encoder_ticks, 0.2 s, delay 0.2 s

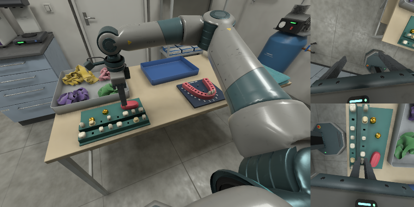R joints 106 30 -98 107 -77 86 -3, 565 -103 129, 1 0 -100, 98 -20 0, 15. L joints 116 71 -84 116 113 -113 70, 440 423 264, 0 0 -100, 33 -94 0, 128. Torso joints 629. Base. Head -28 44. Camera 128 -36 518, 64 -34 -69, -46 -89 0
3250,2386,935,3263,1167,3025,2016,15,3370,2861,1093,3373,3329,759,2840,128,629,0,0,2048,1734,2546

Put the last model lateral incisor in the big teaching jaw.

3276,2557,916,3336,1171,3049,2002,0,3369,2861,1092,3373,3328,760,2839,128,629,0,0,2048,1735,2545
